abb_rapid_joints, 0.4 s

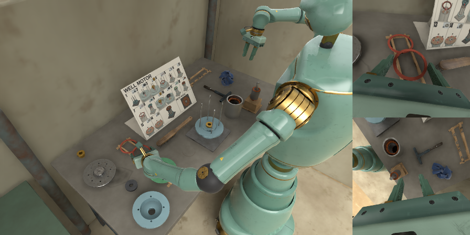R joints 91 72 -84 123 -117 102 -52, 386 -293 302, 6 16 -98, 95 -32 0, 40. L joints 30 52 -49 62 143 -24 102, 556 407 44, 75 -38 -55, -45 -89 0, 90. Torso joints 409. Base. Camera 2 835 952, 44 -56 -70, -79 -61 -1
T_ROB_R: MoveAbsJ [91.4,72.3,-83.5,122.7,-116.7,101.6,-52.5], vmax, fine, tool0;
T_ROB_R: g_MoveTo 40.0;
T_ROB_L: MoveAbsJ [29.5,51.9,-49.1,62.4,142.9,-23.9,101.6], vmax, fine, tool0;
T_ROB_L: g_MoveTo 89.7;
Set_torso [409.2];
Set_base [0.0,0.0,0.0];

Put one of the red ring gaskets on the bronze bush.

T_ROB_L: MoveAbsJ [31.9,57.1,-53.4,69.3,140.6,-20.7,107.5], vmax, fine, tool0;
T_ROB_L: g_MoveTo 87.3;
